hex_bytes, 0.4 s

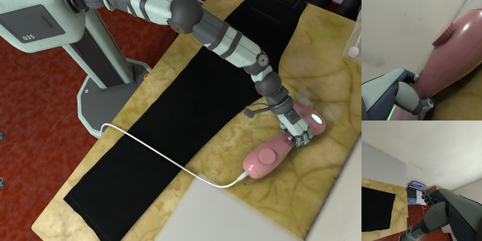R -424 475 105, 0 100 0, 18 0 -98, 81, tips 13 -10 103, 18 89 104, 3 90 105, -11 90 102. L 236 829 220, 22 94 -26, -57 33 75, 26, tips 13 -15 104, 18 -54 105, 4 -54 106, -10 -57 102. Camera 856, -12 93 33, 99 13 0

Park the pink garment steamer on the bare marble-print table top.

8008008008008008000008008008008008008008008008008008008007FE80B829800800800DD27CF93288080574485180078E8357F67C881A
